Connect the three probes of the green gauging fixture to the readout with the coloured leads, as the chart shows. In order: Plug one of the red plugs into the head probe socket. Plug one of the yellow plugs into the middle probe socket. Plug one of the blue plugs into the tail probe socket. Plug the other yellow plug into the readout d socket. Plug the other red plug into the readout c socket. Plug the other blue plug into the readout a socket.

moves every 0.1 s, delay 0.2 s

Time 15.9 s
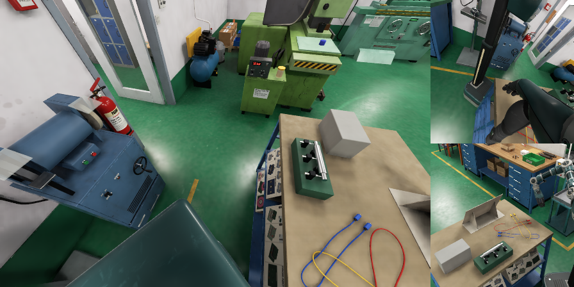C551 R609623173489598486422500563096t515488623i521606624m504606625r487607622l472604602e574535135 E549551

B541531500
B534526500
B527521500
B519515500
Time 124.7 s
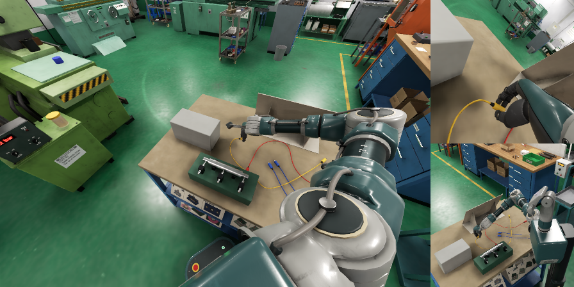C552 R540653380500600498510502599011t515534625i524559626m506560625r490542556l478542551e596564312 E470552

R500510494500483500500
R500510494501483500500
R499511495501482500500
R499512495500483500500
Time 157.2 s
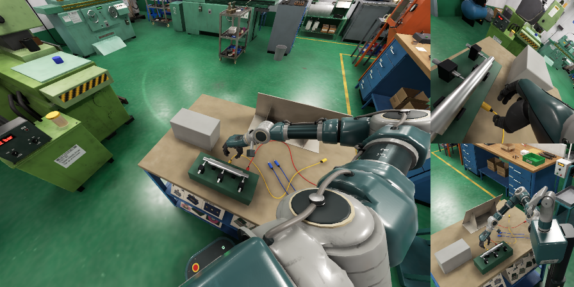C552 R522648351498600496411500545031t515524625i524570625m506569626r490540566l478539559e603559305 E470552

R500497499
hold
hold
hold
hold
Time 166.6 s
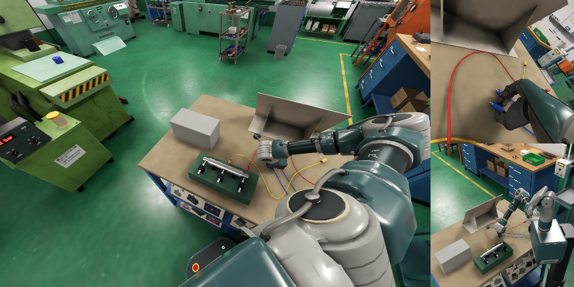C552 R574666346498600500595502532018t515531624i523564625m506564625r490540566l478539559e603562305 E470552

hold
R499500498
R499501498
R499502498
R500502499
R500502499
hold
R500499499
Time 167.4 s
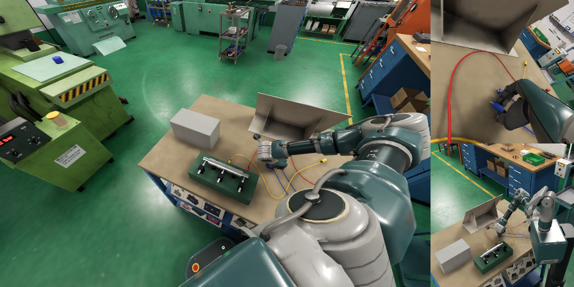C552 R574666345498600500595502532018t515531624i523564625m506563625r490540566l478539559e603562305 E470552

hold
hold
hold
R499499498
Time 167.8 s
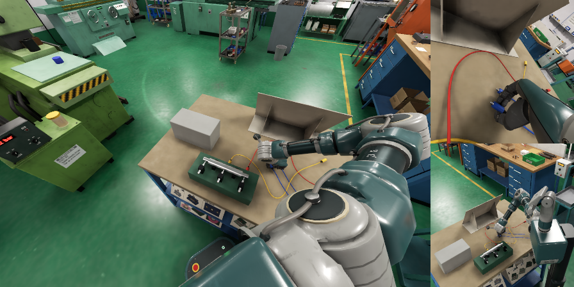C552 R575666346498600500595502532018t515531624i523564625m506563625r490540566l478539559e603562305 E470552

hold
hold
hold
Rt500504500i500495500m500495500
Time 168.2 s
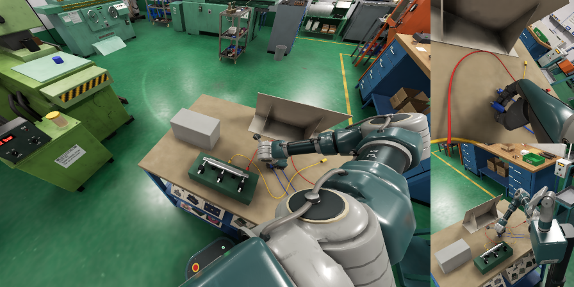C552 R574666345498600500595502532018t515531624i523564625m506563625r490540566l478539559e603562305 E470552

Rt500505500
Ri500494500m500495500
Rt500501499i500499499m500499499
R499500499t500506498i500497499m500497498r500500499l501500499
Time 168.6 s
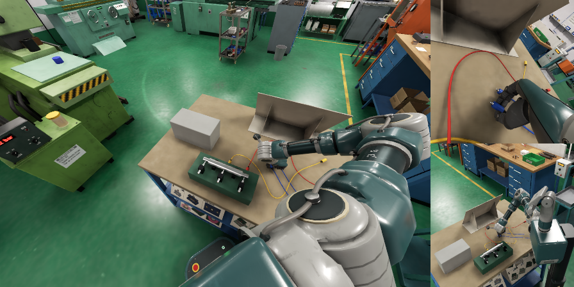C552 R574666345498600500595502532013t515533624i523561626m506560626r490540566l478539559e603562305 E470552

R499501499t501511496i499496498m500496497r500500497l501500497
Rt501511497
Rr500500497l501500497
R500501498m499496499r500500497l501500498
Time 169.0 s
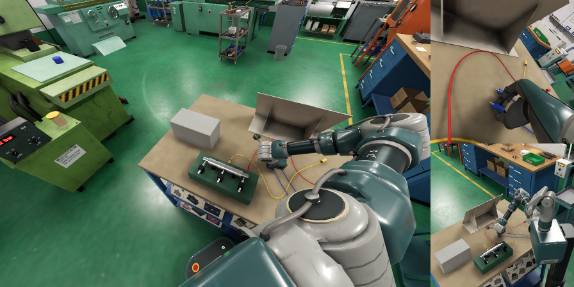C552 R574667345498600500595502532011t515533624i524559625m507559625r490540565l479539558e603562305 E470552

Rl501500498
Rr500500497l500500498
hold
R500500498r500501497l500500498
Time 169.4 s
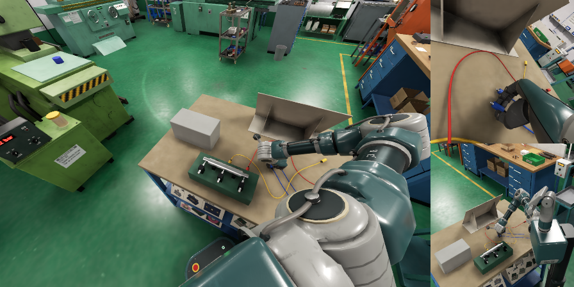C552 R574667346498600500595502532011t515534624i523560625m506559625r490540561l479539555e603562305 E470552

hold
hold
Rr499501498l500501499
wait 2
R500494499t501511497i499494499m500495498r500502499l500501499
R500487499500498500500t501514495i499493498m500493497
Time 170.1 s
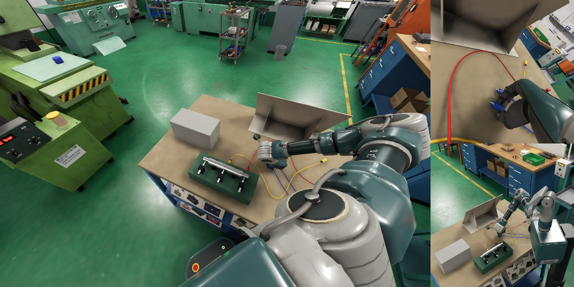C552 R574667345498600500595502532011t515534624i523560625m506559625r490541557l479540552e603562305 E470552

R498478501501496500500i499492497l500501499
R496474503501492500500t501515495i499492497m500492497
R491474506500488500500
R487478509500484500500
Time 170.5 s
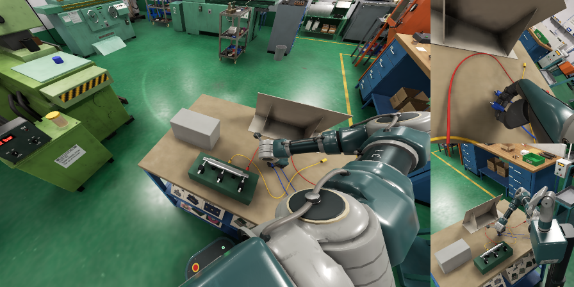C552 R574662345498600500594502534010t515534624i523559625m506559625r490543556l478541551e604560303 E470552

R484483510500482499500
R483486510501481499500
R483489510501481500500
R483492510501481500500
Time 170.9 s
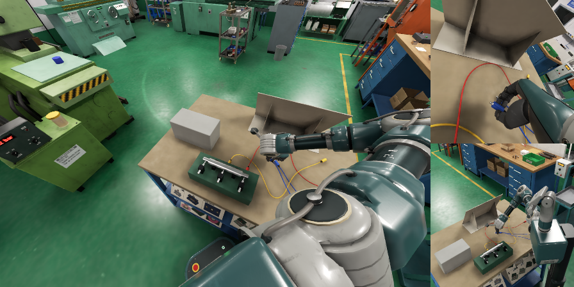C552 R570653349499600500585501553010t515534624i523559625m507559625r490543556l478541551e606556301 E470552

R484494509501481500500
R483496508501481500500
R483498507501481499500
R483499506501481499500
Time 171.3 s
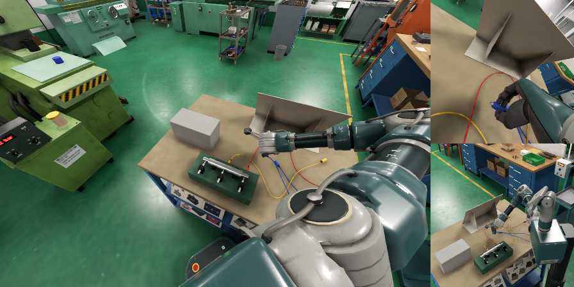C552 R563650354499600500567500574010t515534624i523559625m507559625r490543556l478541551e606555301 E470552

R483499505501482500500
R483499505502482500500
R483500505502481500500
R483500504502481499500
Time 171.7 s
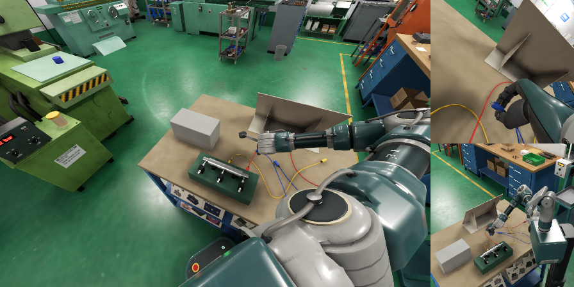C552 R557649357500600501546499589010t515534624i523559625m507559625r490543556l478541551e606555301 E470552

R483500504502481499500
R483500503503482500500
R483500503503482500500
R484499503503482500500
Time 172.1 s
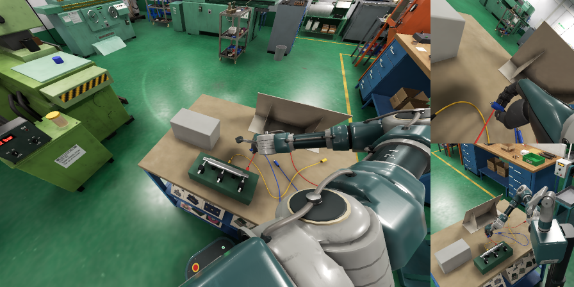C552 R550650359500600504520496598010t515534624i523559625m507559625r490543556l478541551e606556301 E470552

R483499504503481501500
R483500503503481501500
R483500503503482501500
R482499503503482501500
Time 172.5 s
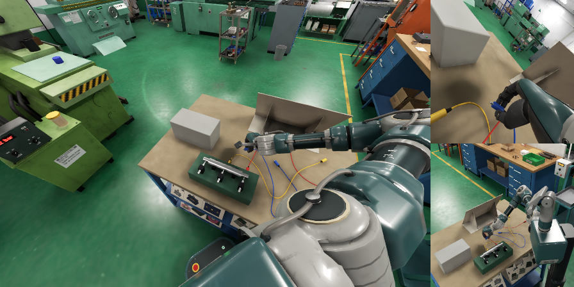C552 R543650362499600507494492600010t515534624i523559625m507559625r490543556l478541551e606556301 E470552

R482499503504482501500t502515495
R481499502504481501500
R481499502503481502500
R481499503503482502500m499493497
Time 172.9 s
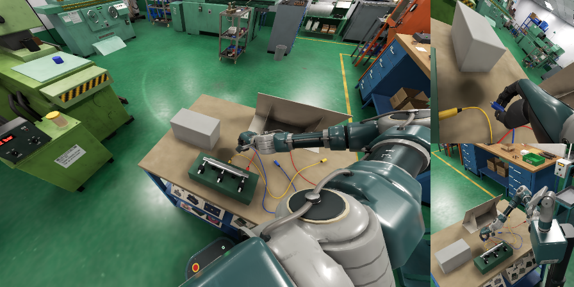C552 R536650363495599511469488594010t515534624i523559625m507559625r490543556l478541551e605557302 E470552

R480499503504482502500
R480500502504482503500
R480502500504482504500
R480504497504482504500
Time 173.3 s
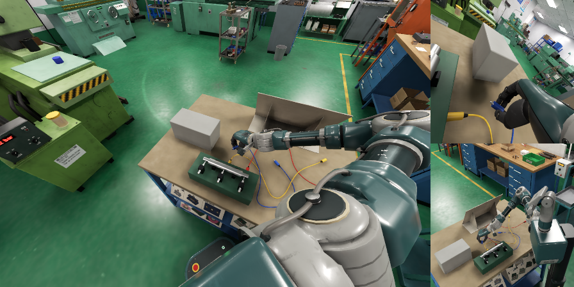C552 R528650365490599514445483582010t516534624i523559625m507559625r490543556l478541551e604559304 E470552

R479505495505482504500
R477507493504483505500
R475508492503484505500
R473509492502485504500
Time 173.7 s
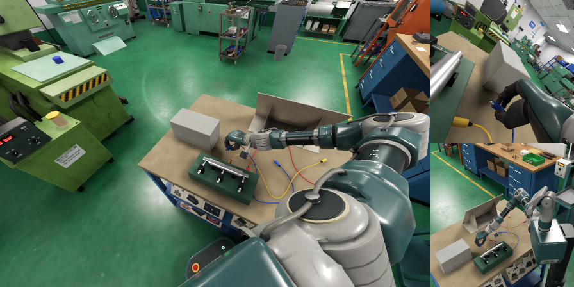C552 R519651365481597516428475564010t516534624i523559625m506559625r490543556l478541551e602563306 E470552

R472509494502488502500
R473509495501491501500
R478507495500493500500
R484505496500496500500
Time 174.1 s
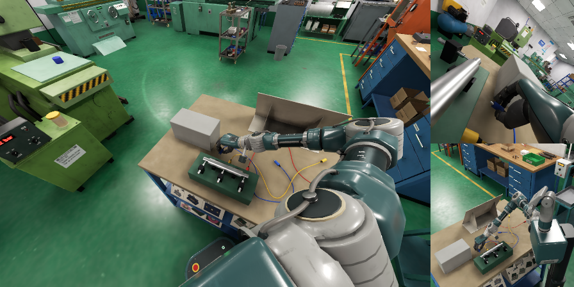C552 R507656362472595514417469546010t516534624i523559625m506559625r490543556l478541551e596570311 E470552

R491502497
R497501498
hold
hold
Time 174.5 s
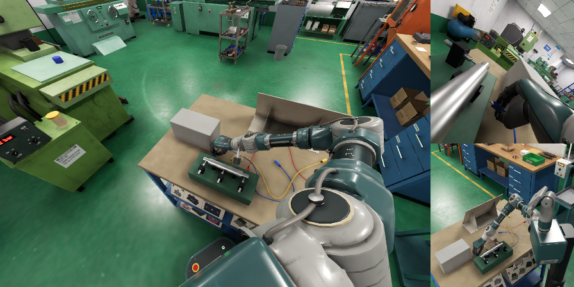C552 R501658361472595512414469541010t516534624i523559625m506559625r490543556l478541551e594572313 E470552

hold
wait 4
R499499498500499500500
R498500498500498499500
R497500497501498499500
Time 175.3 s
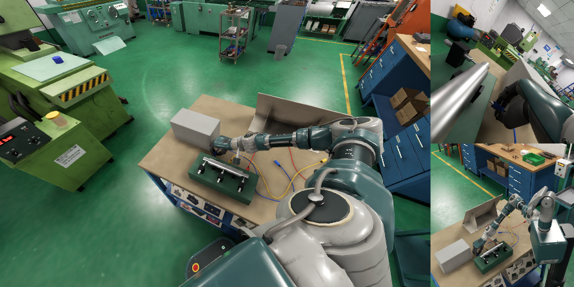C552 R501658361472595513415469542010t516534624i523559625m506558625r490543556l478541551e594572313 E470552

R497499497501498500500
R498499496
R498498496
R498499495
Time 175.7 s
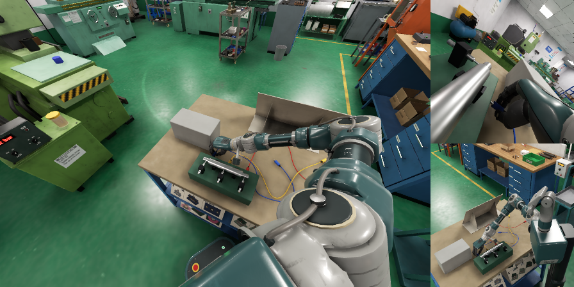C552 R501659360472595512413469539010t516534624i523559625m506558625r490543556l478541551e593572314 E470552

R498499495
R498499495
R498499496
R498499496
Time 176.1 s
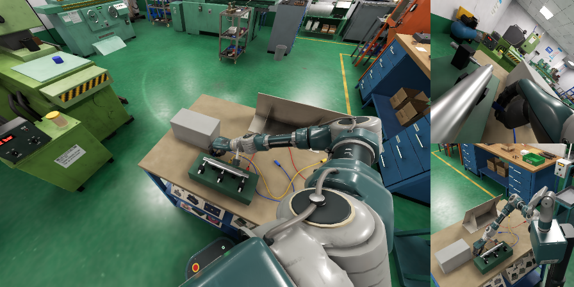C552 R500658359472595512413469539010t516534624i523559625m506558625r490543556l478541551e593572314 E470552

R498499496
R498499496
R498500495
R500499499
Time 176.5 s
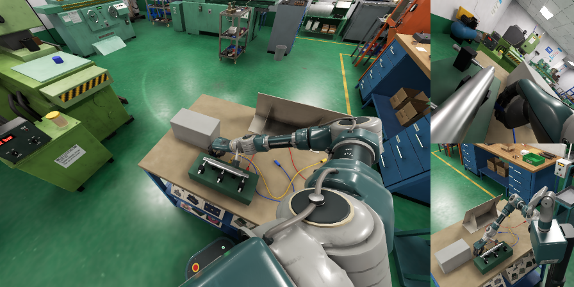C552 R499658358472595512413469539010t516534624i523559625m506558625r490543556l478541551e593572313 E470552

R500499499
Rt500515495
hold
hold
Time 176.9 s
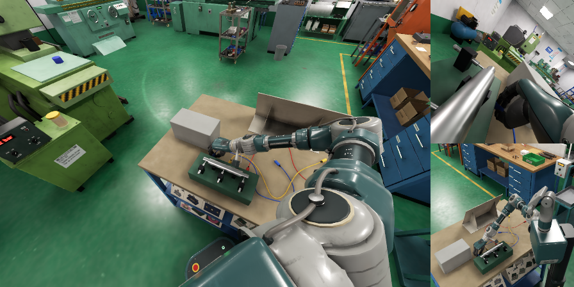C552 R499658358471595512413469539010t516534624i523559625m506558625r490543556l478541551e594572313 E470552

hold
Rt500517494
R499500498t500522491i498489496m499491495
R498500497t500523491i498488496m499490495
hold
R498499496
R498499495
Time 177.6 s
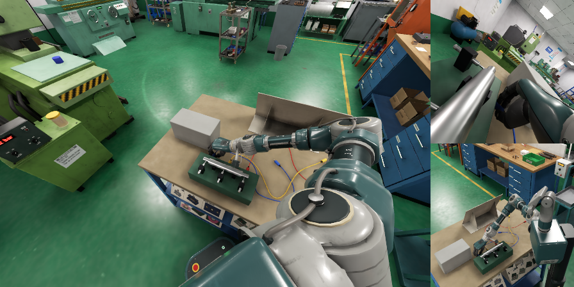C552 R499658358472595512413469539009t515535624i523559625m506558625r490543556l478541551e594572313 E470552

R498499494
R498500494
R497500493
R497500493
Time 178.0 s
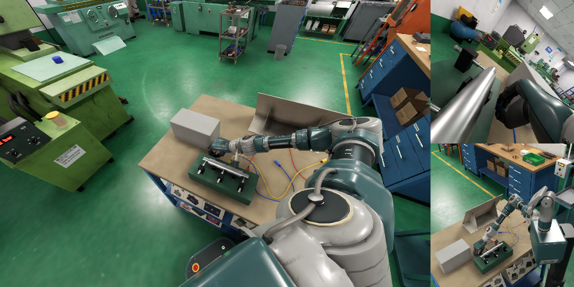C552 R499658357472595513413469539009t515535624i523559625m506558625r490543556l478541551e594572313 E470552

R497500493
R497500492
R496500492
hold
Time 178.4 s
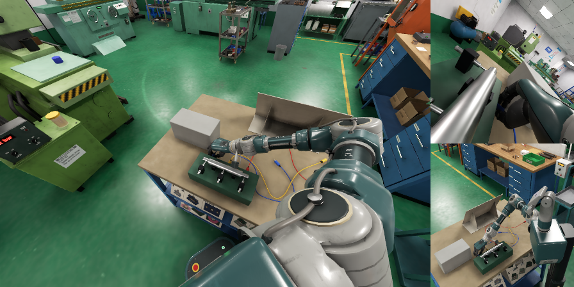C553 R499658356472595513413469539009t514535624i523559625m506558625r490543556l478541551e594572312 E470552

R497500492
hold
Rt504522491
Rt504524490i499487495m500489495
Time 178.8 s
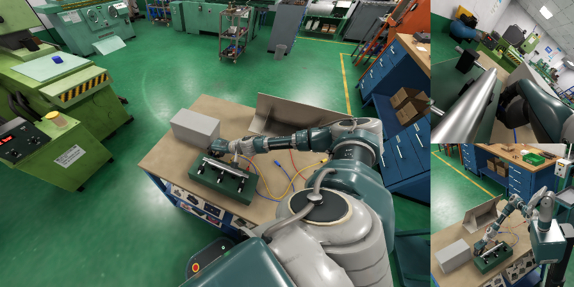C553 R498658356472595513414469539009t514535624i523559625m506558625r490543556l478541551e594572312 E470552

R497500492t505528488i498485494m500487494
R496500492i498484494
R496500491t505528487
R496500490m499486493
